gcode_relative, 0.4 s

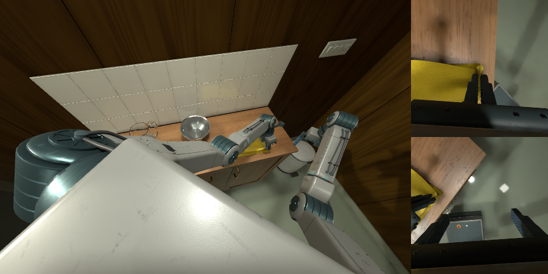R 679 -230 980, 0 0 -100, 0 -100 0, 110. L 684 -75 843, -5 -39 -92, -71 -63 30, 5. Camera 117 36 1594, 47 29 -83, 52 -85 0

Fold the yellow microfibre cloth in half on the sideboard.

T2 G91 G1 X4.8 Y5.0 Z-15.2 A1.7 B-6.2 C-6.2 S4.4
